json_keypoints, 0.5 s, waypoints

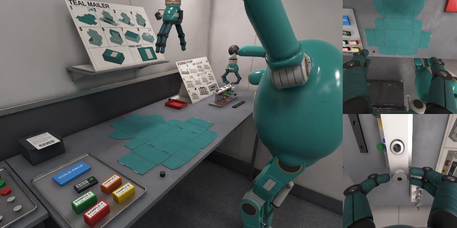R 439 -357 104, -2 -3 -100, 100 -1 -2, 37, tips 0 -28 129, 12 26 131, -12 27 131. L 396 378 398, 1 1 -100, 0 -100 -1, 126, tips 0 75 145, 12 -74 147, -12 -74 147. Base. Camera -129 1036 461, 58 -72 -38, -78 -63 0
{"right": {"points": [440.8, -353.0, 223.9, 410.3, -357.0, 104.5, 467.4, -357.4, 103.6], "thumb": [0.0, -27.7, 129.2], "index": [11.5, 26.3, 130.6], "middle": [-11.5, 26.8, 131.1]}, "left": {"points": [395.0, 377.5, 517.5, 395.7, 305.1, 397.1, 395.6, 451.2, 397.9], "thumb": [0.0, 75.1, 145.4], "index": [11.5, -74.1, 146.5], "middle": [-11.5, -74.1, 146.5]}, "base": [0.0, 0.0, 0.000]}

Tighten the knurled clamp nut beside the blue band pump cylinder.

{"right": {"points": [440.5, -353.4, 224.1, 419.0, -366.6, 104.7, 458.9, -347.8, 103.6], "thumb": [0.0, -23.8, 129.2], "index": [11.5, 18.0, 130.6], "middle": [-11.5, 18.2, 130.5]}, "left": {"points": [394.3, 377.1, 517.4, 395.3, 304.5, 397.1, 395.2, 450.6, 397.7]}, "base": [0.3, -0.1, 0.000]}
